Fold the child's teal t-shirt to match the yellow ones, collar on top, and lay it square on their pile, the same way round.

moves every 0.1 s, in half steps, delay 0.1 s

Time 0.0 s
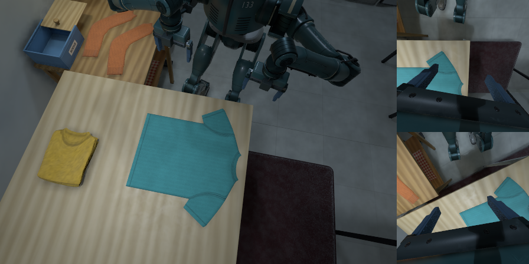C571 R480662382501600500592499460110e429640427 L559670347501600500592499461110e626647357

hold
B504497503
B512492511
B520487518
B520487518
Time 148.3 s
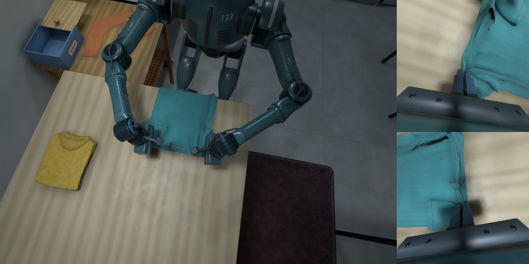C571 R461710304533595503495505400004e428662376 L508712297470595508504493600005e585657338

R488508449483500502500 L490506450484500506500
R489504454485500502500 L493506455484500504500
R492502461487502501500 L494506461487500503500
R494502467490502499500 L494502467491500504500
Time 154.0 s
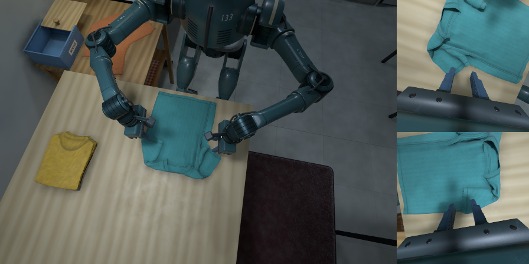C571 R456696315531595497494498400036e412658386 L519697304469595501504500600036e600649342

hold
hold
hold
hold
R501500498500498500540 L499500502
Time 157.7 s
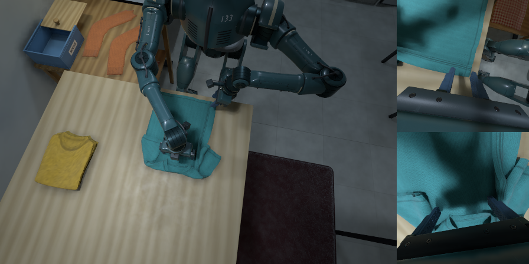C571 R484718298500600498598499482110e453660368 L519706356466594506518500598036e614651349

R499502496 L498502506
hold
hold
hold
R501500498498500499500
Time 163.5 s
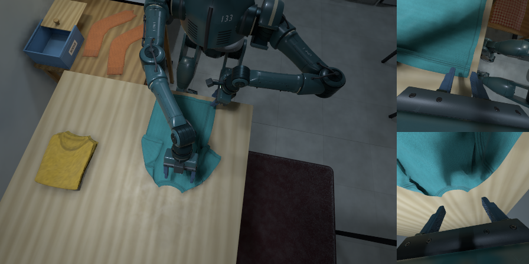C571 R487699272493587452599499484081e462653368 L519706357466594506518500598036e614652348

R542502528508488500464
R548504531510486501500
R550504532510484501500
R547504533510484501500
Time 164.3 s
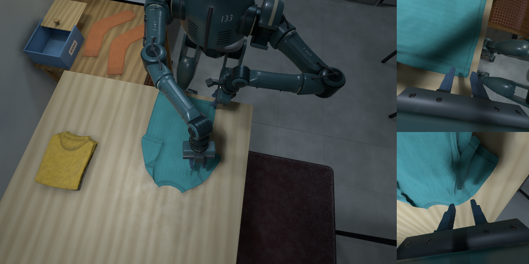C571 R505701284501593463600500504036e464652368 L519706357466594506518500598036e614652348

R545512533512484501500
R543516532510484501500
R539516531511484499500
R534514528511486499500
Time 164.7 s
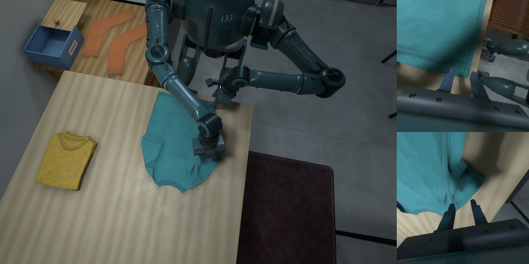C571 R514703291504596471599501516036e468653368 L519706357466594506518500598036e614652348

R529512522508490500500
R519508515504494501500
R512506509502496501500
hold
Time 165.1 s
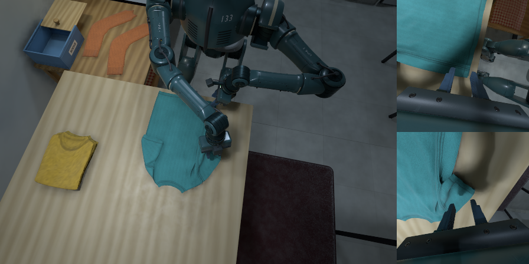C571 R521705296506597477597499524036e471654368 L519706357466594506518500598036e614652348

hold
hold
R499504502500500500503 L500504500501500498495
R499508502 L500508500
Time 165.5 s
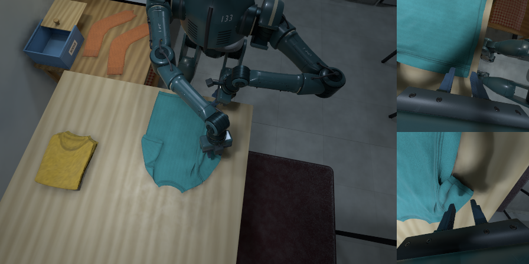C571 R521706296506597478597499525036e471654368 L519706357466594506518500598036e614652348

R501516502502500501500 L498516499
R503520503502500501495 L498522499501502498500
R503524503 L496528499499502496500
R499524502 L496528499499500496500
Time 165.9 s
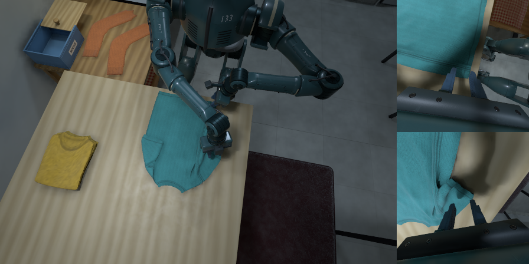C571 R522709297506597478597499525034e471656368 L519710357467594507519499598031e613653348

R501526504 L496528501
R503526505502500501500 L496526501499500498500
R503526505 L496526501499500496500
R501522502 L498524499
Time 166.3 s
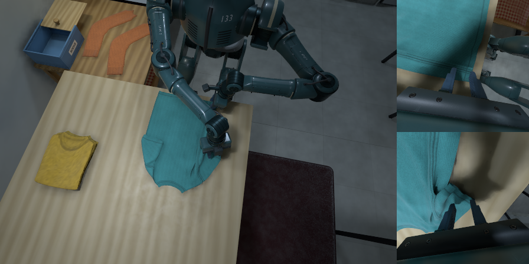C571 R522715298506598479597499525034e471658368 L518716357470595506518499598031e610655346

R499516502 L498520499501500498500
R500510500 L498512499
R500506500 L498506499
hold
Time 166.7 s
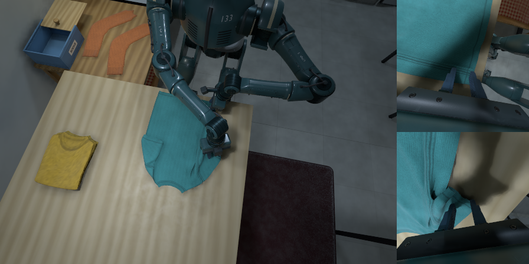C571 R522718298506598479597499525034e471660368 L518719357471596507518499598031e608657345

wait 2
R500500500 L500500500
R500504500 L500502500
R501506498 L498504499
R501506498 L498506499
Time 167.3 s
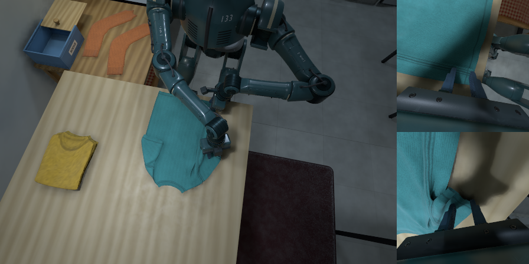C571 R522719298506598479597499525034e471661368 L518720357471596507518499598031e608657345

R501506498 L498506501
R500506500 L499506502
R500508500 L499506502
R501508498 L500506500
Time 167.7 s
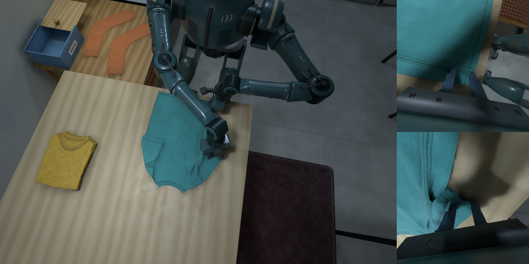C571 R522720298506598479597499525034e472661369 L517720357471596506518499598031e608658345

R501508498
hold
hold
hold
R500508500502500499490 L500504500500500500490
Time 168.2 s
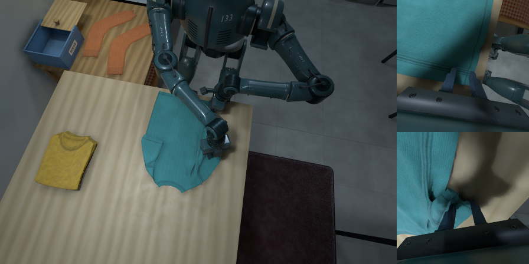C571 R522720298506598479597500525034e473661369 L517720357471596506518499598031e608658345

R500508500502500499490 L500506500500500500490
R500506500501500498490 L500506500500500500490
R504506501501500498490 L500506500501500498490
R502508501501500498490 L500504500501500498492
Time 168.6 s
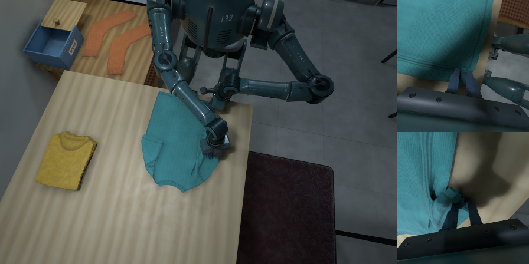C571 R522720298506598479597499525019e473661369 L517720357471595506519499598013e608658345

R504508501501500498493 L501504498500500500494
R502508501500500500493 L501506498
hold
hold
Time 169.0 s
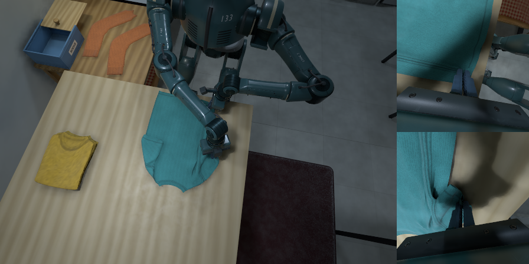C571 R522720298506598479597500525005e472661369 L517721357471596506519499598005e607658345

R502506501502500499500
hold
R502508501
hold
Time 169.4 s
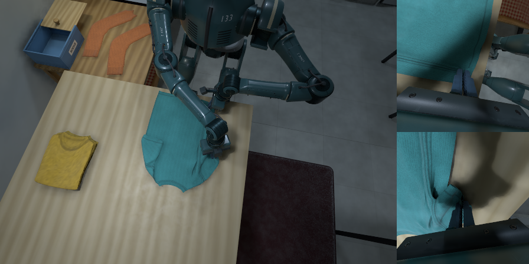C571 R522720298506598479597499525005e473661369 L517721357471596506519499598005e607658345

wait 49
R502506499
R502502499501502498500
R502494499499504496500 L502502499
R503484497499506496500 L502500499
R502474492499508496495 L504498499499500498500
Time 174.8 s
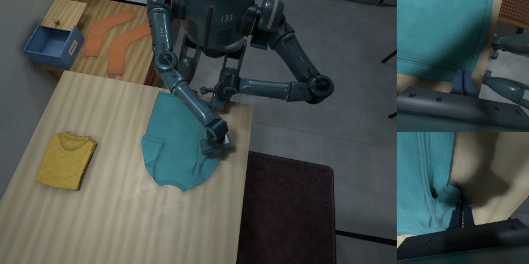C571 R522719298507598479597498523004e472661369 L517720357471596506519499598005e608658345

R501466490500512494500 L504494499
R497462489498514491500 L504492501
R495462488498514491500 L504490501501498498500
R493462486498514491500 L502490501501498498495
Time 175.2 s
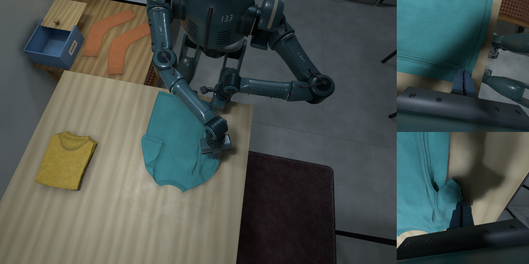C571 R522712295510597478599493514003e471657368 L518719357472596506519499598004e608657345

R490464485498516491500 L500490500
R486464484498518491500 L501490498
R486466482498516491500 L501490498
R486468484498516491500 L500490500501500498500
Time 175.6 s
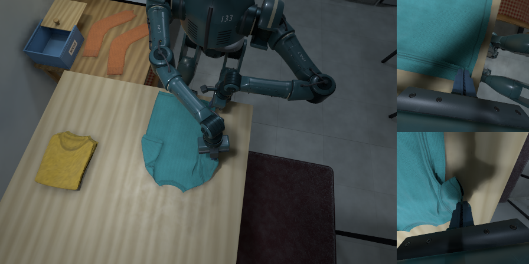C571 R520705293513596475599488505003e470655368 L518717357473596506518499598002e608656345

R483474485498516491500 L498490499499500498500
R476476488498516491500 L498488499
R473476491498514491500 L498490501
R469480494498512491500 L498490501501500498500
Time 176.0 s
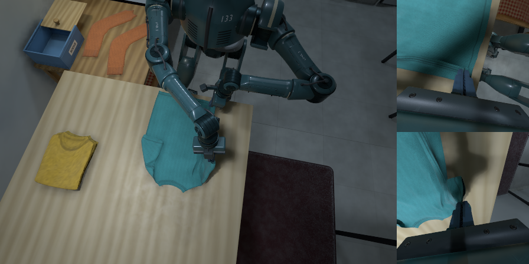C571 R516699289516595473598482493003e467652368 L518715357474596505518500598002e607655345

R467484493500512494500 L498490501
R468490496500510494500 L498492499
R474492497499508496500 L498494499
R482494499499506496500 L498496499
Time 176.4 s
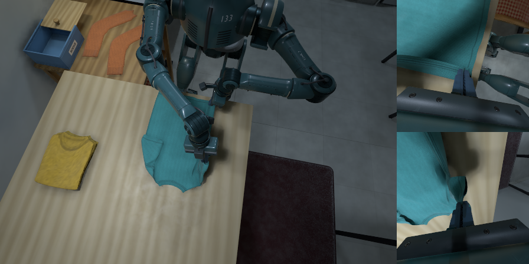C571 R510695288518594470596476485003e459651368 L518713357475597505518499598002e606654344

R490496499501504498500
hold
R498500499 L500500500
hold
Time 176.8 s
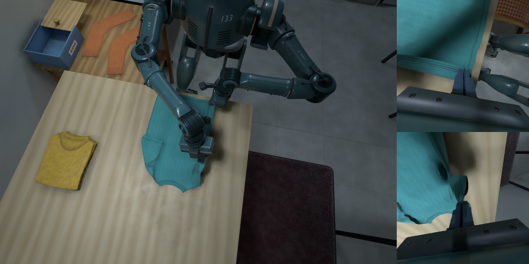C571 R507694288519593470595475482003e456651368 L517712357475597505518499598002e606653344

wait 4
R496500499 L498500501501500498500
R492500500499500498500
R485500502499500496500 L496500501
R479502503498500491500 L493500502499500498500
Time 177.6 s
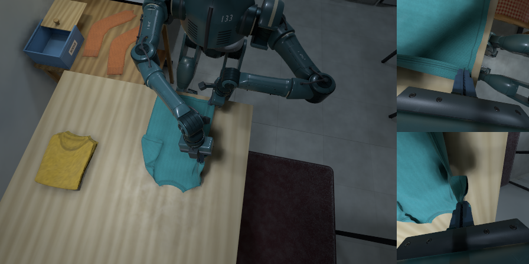C571 R506694288520593469595474482003e455651368 L517712357476597506518499598002e605653344

R470504503499500489500 L489500503
R464506505499500487500 L484500504499500496500
R461508506499500487500 L484500504499500496500
R459510506498500485500 L484502504499500496500
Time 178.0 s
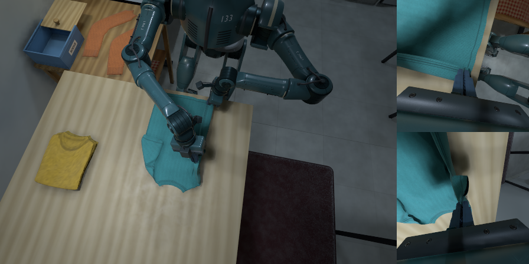C571 R500695288526591468593468483003e446653369 L515712358477597505518499598002e602653342

R457512505498500485500 L484502504499500496500
R459514506498500485500 L484502504499500496500
R461516508498500485500 L484502504499500496500
R463516507498500485500 L485504502499500496500
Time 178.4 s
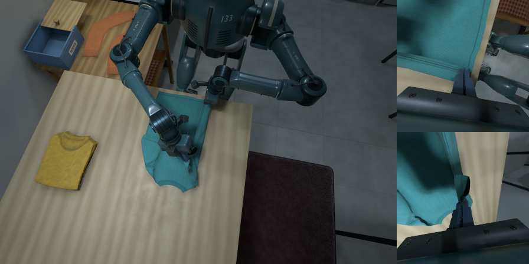C571 R491697290537587467589456484003e432659374 L511713359481598504518499598002e594652340

R463520507499500487500 L487504503499500496500
R465522507499500487500 L487506503499500496500
R465528507499500487500 L487508503499500496500
R465532505499498487500 L487510503499500496500
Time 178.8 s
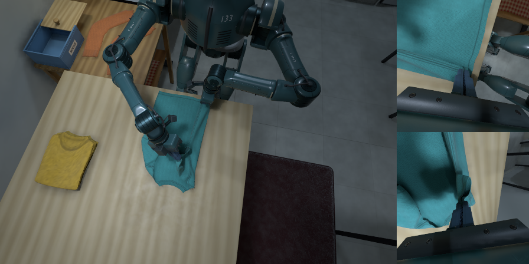C571 R484701291544583466585449484003e426663377 L509713359484599503518499598002e590652339

R470532505499498489500 L489512503499500496500
R472532505499500489500 L489512503499500496500
R476534506498500491500 L489512501499500496500
R481532503498500493500 L491512502499500496500e480498497
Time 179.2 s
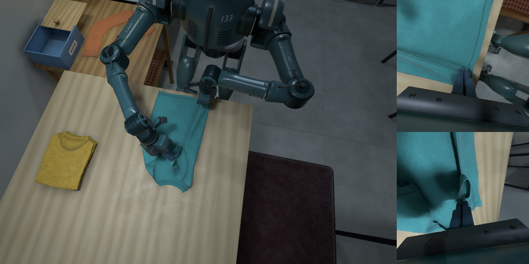C571 R477708292551579466580442485003e421669381 L506716360487599503518499598002e585653338

R487528503500500494500 L494512500
R491522502 L494510500501500498500
R494516500499500498500 L496508501
R496510501
